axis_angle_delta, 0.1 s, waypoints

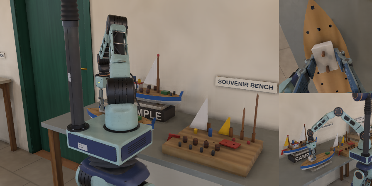R 401 418 93, 0 0 -100, 100 0 0, 51. Base. Camera -812 -680 609, 79 55 -26, 57 -82 -1

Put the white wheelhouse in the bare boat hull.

position: 0.0 0.0 -0.6; rotation: 0.60 -0.02 0.80 0.4; gripper: 4.1
base: 0.0 0.0 0.0
